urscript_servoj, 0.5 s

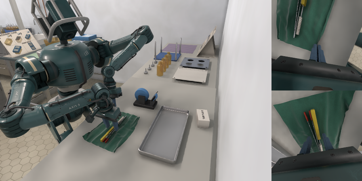R joints 81 35 -81 105 90 -86 -33, 426 -79 911, -5 19 -98, -98 -22 0, 37. L joints 115 22 -119 135 -107 56 41, 319 34 898, 25 -19 -95, -95 -26 -19, 2. Torso joints 353. Base. Camera 933 -485 1440, -57 67 -48, 77 63 -5
servoj([1.4114, 0.6144, -1.4160, 1.8393, 1.5727, -1.4992, -0.5795]) # right
rq_move(168) # right
servoj([2.0031, 0.3893, -2.0831, 2.3588, -1.8652, 0.9696, 0.7120]) # left
rq_move(250) # left
set_torso([0.353])
set_base([0.000, 0.000, 0.0000])

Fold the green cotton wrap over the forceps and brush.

servoj([1.3910, 0.6138, -1.4283, 1.8418, 1.5426, -1.4777, -0.5711]) # right
rq_move(190) # right
servoj([2.0032, 0.3891, -2.0830, 2.3593, -1.8657, 0.9700, 0.7128]) # left
rq_move(246) # left
